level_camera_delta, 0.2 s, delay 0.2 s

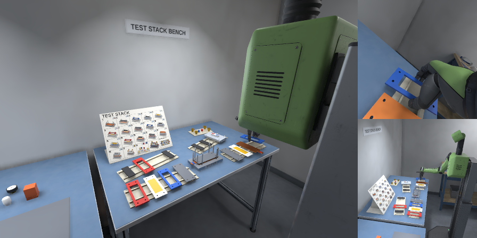R 523 501 1048, 6 100 0, 78 -4 63, 53, tips 15 13 124, 24 81 125, 7 81 125, -10 41 58. Base. Camera 559, 0 32 95, 100 -1 0

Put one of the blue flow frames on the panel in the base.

R412475475497457498485t501515498i499492499m500492499r500501498 B500500500
